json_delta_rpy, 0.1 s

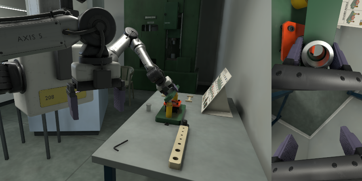R 503 -127 1138, 0 0 -100, 30 96 0, 94. L 223 640 974, 33 66 -68, 71 30 63, 56. Base. Camera 842 -364 1288, -66 71 -26, 73 68 1

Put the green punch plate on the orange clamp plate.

{"left": {"position": {"x": 0.8, "y": 0.3, "z": -2.9}, "rotation": {"roll": -0.4, "pitch": 1.4, "yaw": -0.1}, "grip": 0.49}}
